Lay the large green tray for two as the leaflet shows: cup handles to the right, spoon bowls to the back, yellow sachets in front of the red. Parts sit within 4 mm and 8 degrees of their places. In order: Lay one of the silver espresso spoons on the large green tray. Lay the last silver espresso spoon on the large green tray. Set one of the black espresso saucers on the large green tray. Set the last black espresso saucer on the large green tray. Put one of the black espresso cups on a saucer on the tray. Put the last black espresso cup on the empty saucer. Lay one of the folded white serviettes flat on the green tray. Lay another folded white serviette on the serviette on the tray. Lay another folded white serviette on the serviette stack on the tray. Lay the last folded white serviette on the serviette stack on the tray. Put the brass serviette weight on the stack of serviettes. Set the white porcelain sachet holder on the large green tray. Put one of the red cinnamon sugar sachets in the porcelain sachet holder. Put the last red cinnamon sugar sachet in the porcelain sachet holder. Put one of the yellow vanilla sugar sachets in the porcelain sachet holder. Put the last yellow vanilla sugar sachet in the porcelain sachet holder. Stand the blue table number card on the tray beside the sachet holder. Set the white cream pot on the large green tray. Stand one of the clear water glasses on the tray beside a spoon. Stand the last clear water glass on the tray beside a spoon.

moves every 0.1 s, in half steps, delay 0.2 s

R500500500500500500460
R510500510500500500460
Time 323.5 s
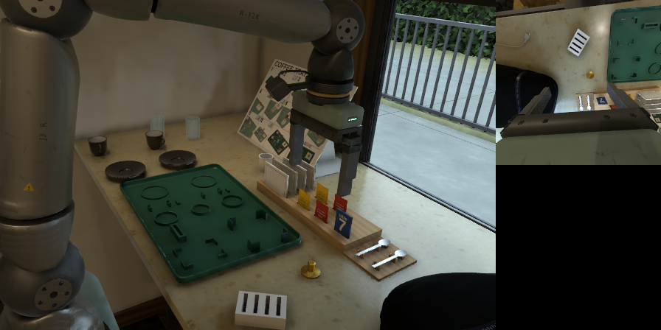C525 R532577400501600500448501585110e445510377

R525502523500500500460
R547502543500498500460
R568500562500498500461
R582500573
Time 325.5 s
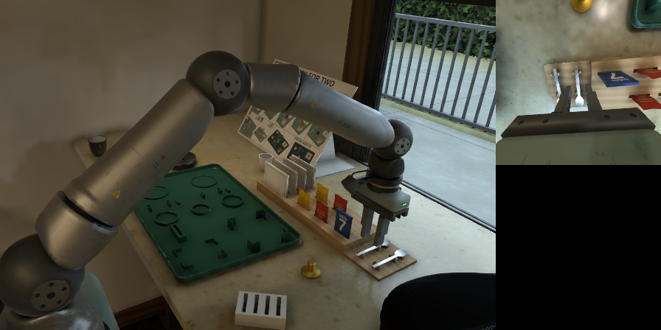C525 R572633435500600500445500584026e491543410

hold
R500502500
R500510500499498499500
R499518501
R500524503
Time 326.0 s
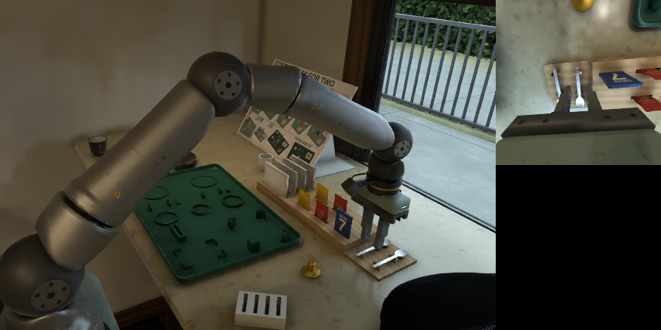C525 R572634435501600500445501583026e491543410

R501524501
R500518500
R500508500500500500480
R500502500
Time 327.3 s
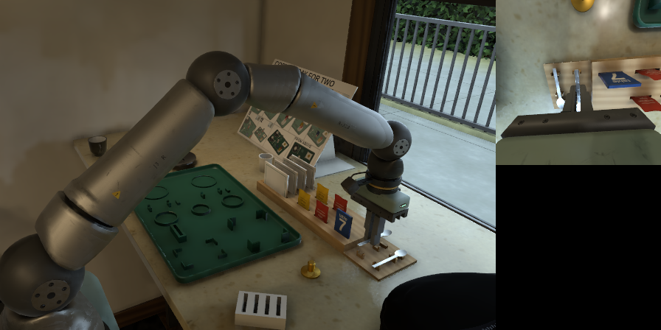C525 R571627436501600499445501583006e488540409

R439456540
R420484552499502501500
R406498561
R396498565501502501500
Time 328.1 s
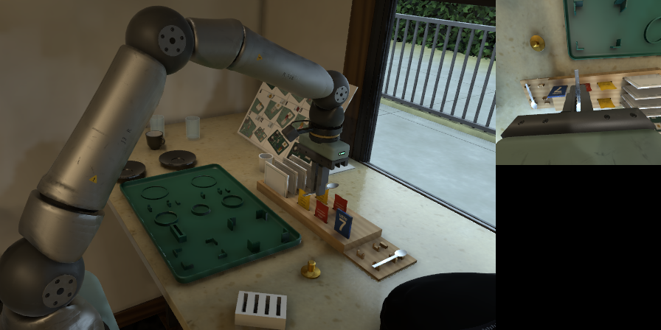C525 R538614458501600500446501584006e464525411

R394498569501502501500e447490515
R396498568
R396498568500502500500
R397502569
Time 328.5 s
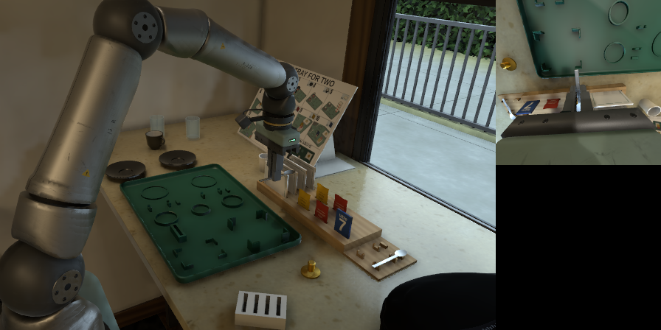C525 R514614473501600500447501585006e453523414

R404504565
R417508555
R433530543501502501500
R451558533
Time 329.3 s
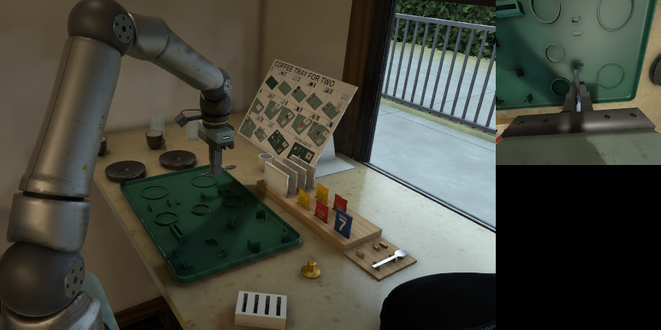C525 R483628494501600500449501586006e444527425

R500518500
hold
R500500500
hold
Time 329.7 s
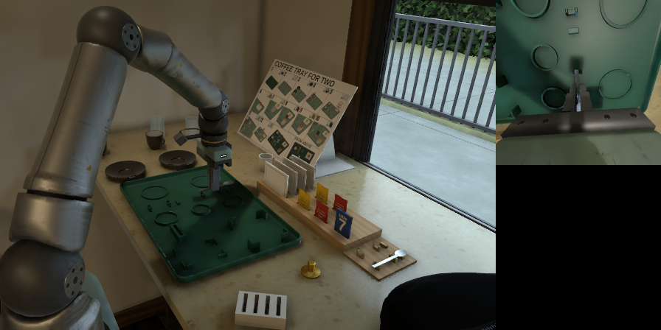C525 R482636494501600500449501586006e445529427

hold
R500504500
R497510500
R497514500
R499514499
R500512500
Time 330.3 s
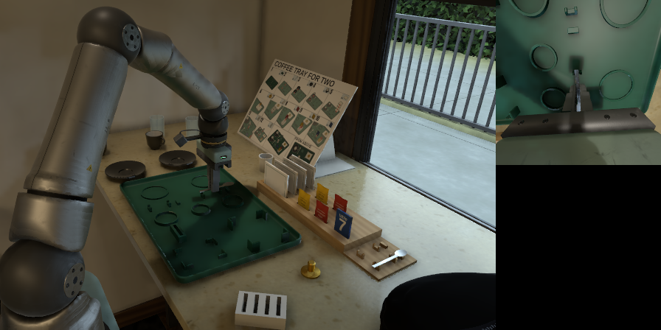C525 R482637494501600500449501586006e445530428

R500508500
hold
hold
R500500500
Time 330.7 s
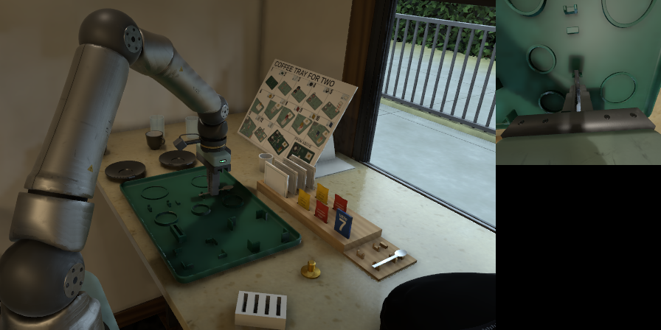C525 R482639494501600500449501586006e445530428

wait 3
R500500500500500500514
R500500500500500500513
hold
hold
R500494500
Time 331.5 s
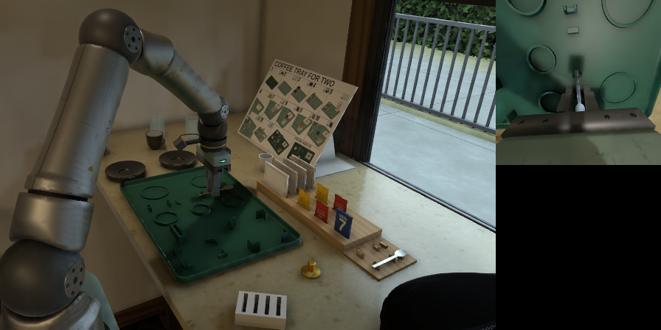C525 R482639494501600500449501586019e445530428

R500476500
R503450497
R514424489
R533416474
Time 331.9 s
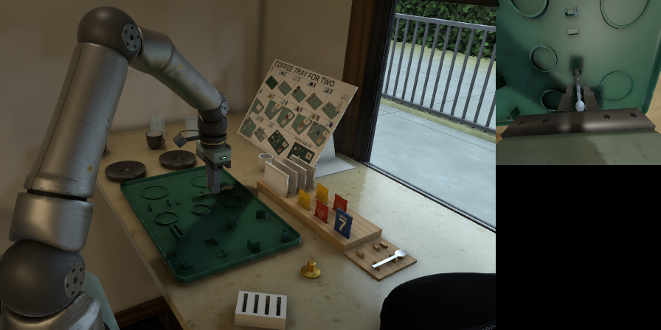C525 R482635494501600500449501586019e445529427

R560428456500498500500
R583450442500498500507
R594472434
R599486429
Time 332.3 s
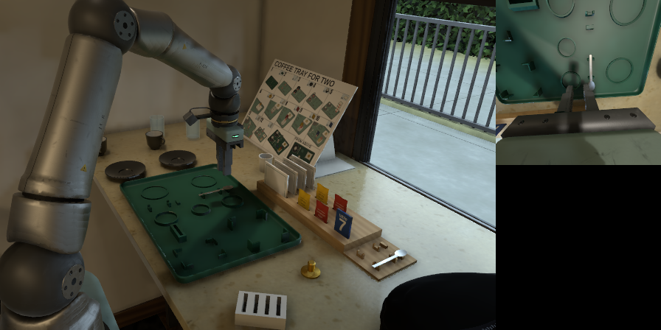C525 R495618485501600500448500585026e447523417

R600498428
R602502427500498500500
R604502427
R603502428
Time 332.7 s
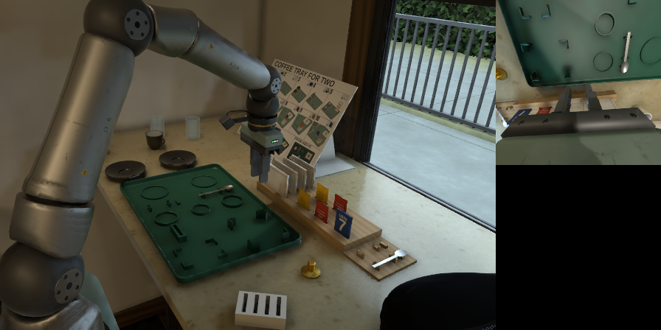C525 R514616471501600500448500585026e454522413

R600502431499498499500
R599500432
R600498431e551522495
R602498427500498500500e555526494
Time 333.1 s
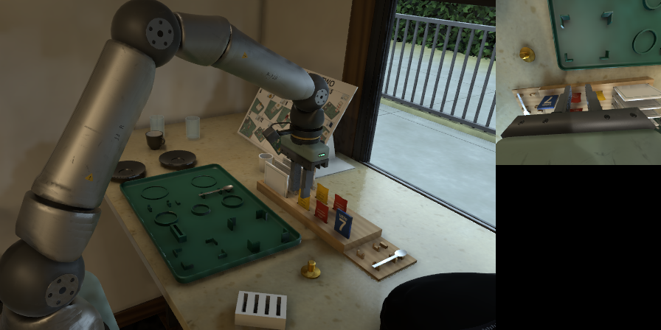C525 R540616453501600500446501584026e467526409

R603500425
R602508427
R599522429
R587540441
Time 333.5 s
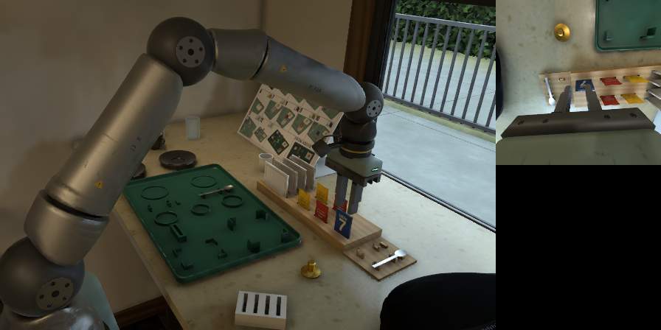C525 R560616439501600500446500584026e477530408

R566560456500498500500
R539564474
R517552489
R504534496
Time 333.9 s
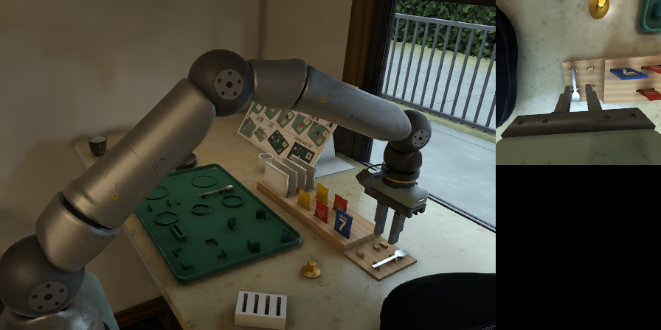C525 R577627427500600500445500583026e492541405

R501516499
R500504500
hold
hold
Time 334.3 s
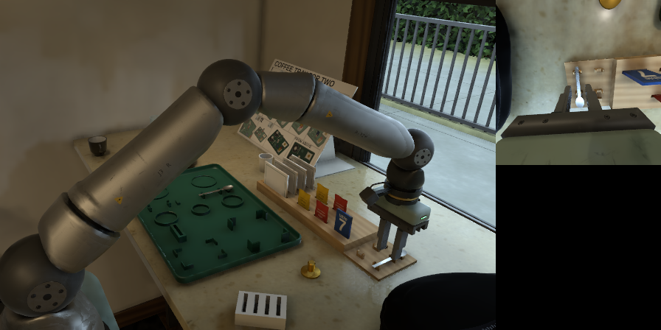C525 R578633426500600500445500583026e495544405

R500510500
R501522501
R501526501
R500522500
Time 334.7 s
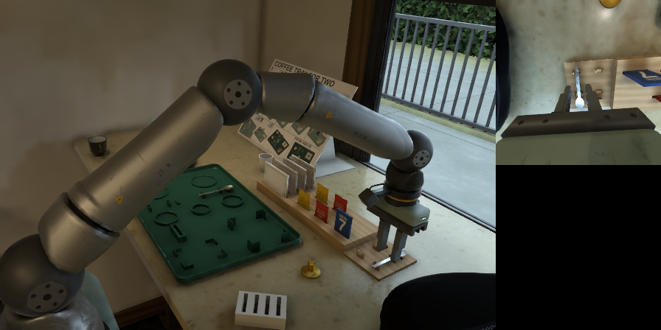C525 R578635426500600500445501583026e496545406

R500516500
R500510500500500500480
hold
R500502500
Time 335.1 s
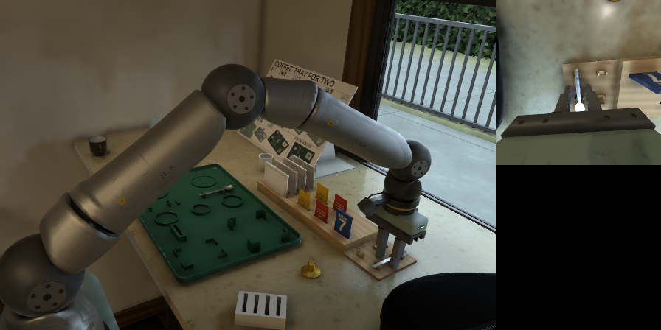C525 R578639426501600500445501583024e497546406

R500502500500500500497
R500498500
R499484499
R496462501
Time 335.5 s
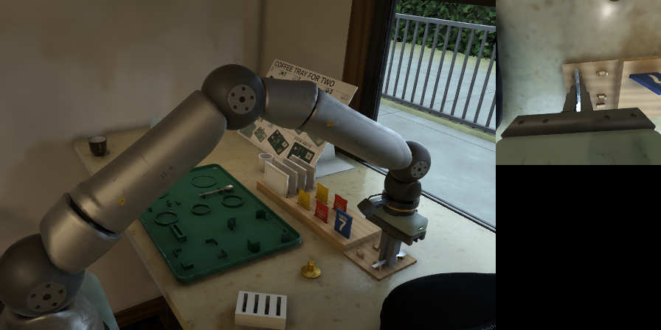C525 R578639426501600500445500583006e497546406

R486438505
R470424509
R442428517
R416442528500502500500
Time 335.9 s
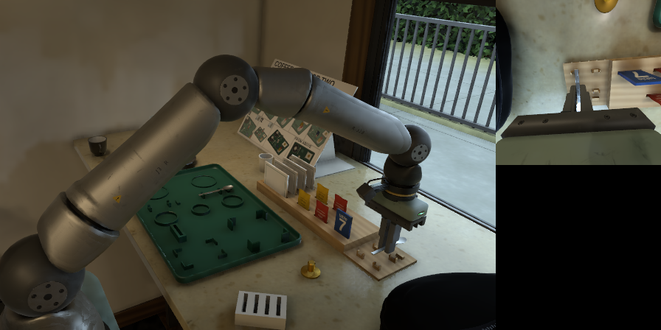C525 R575627427501600500445500583006e491540405

R402460539
R395478544e419450506
R390490548
R390496551
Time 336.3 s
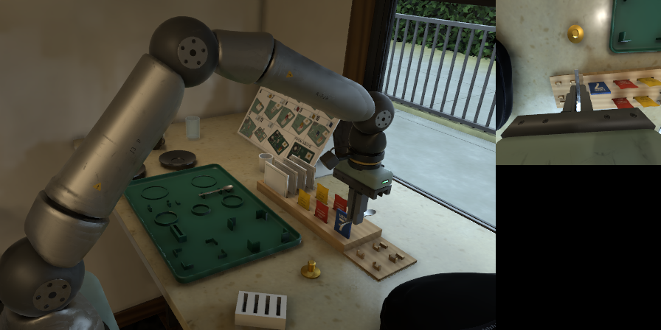C525 R554618435501600500446501584006e474527405

R390500548500502500500
R388502545
R388502542499502501500
R390500542
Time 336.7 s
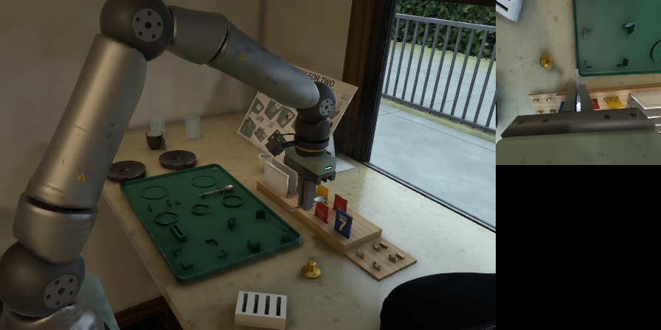C525 R529617446502600500446501584006e459519403

R390500545
R389498546
R388498545
R388498545501502501500
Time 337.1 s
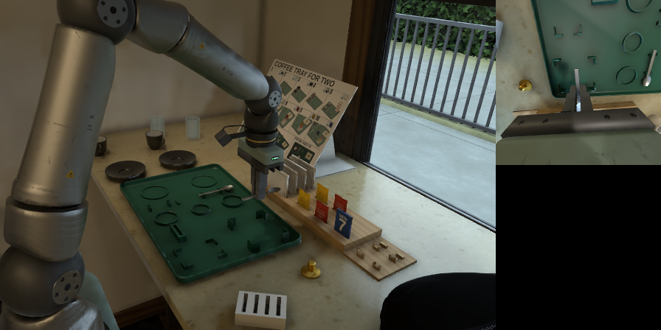C525 R504617456501600499447501585006e448515400

R390498542
R390500542
R390504542
R393514542499502501500
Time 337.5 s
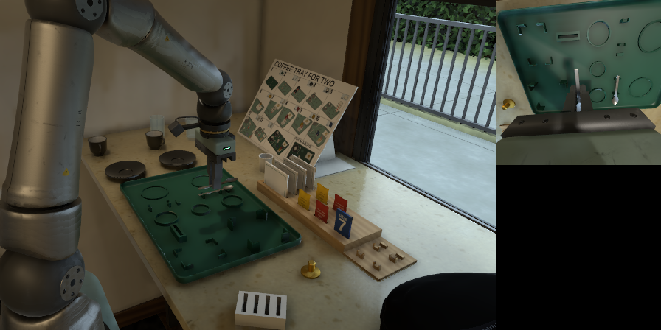C525 R483617464501600500448501585006e442513397

R399532542
R409548538
R433562526
R459566515
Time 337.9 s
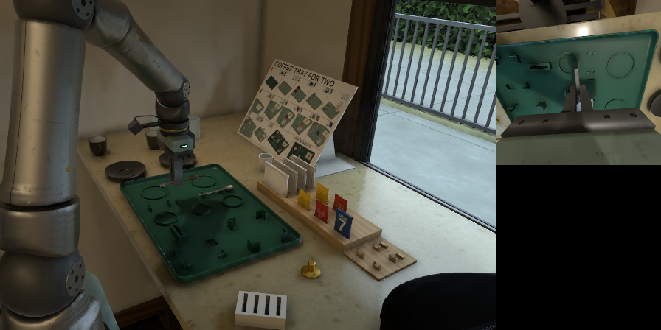C525 R457624474501600499449501586006e435514403

R482556507
R494538503
R500518500
hold
